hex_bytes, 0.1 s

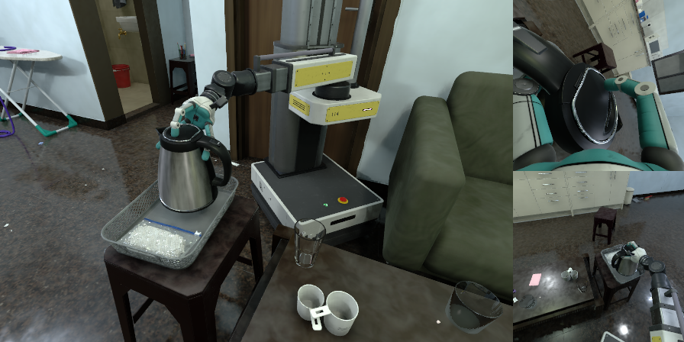R -190 287 601, -36 30 -88, -86 -48 19, 101, tips 0 -80 146, 15 9 141, -66 41 146. Camera 625, 1 53 85, 100 -2 0

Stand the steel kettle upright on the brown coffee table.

8628397D78008008006397F37F87FE8008008007F07EC7FF
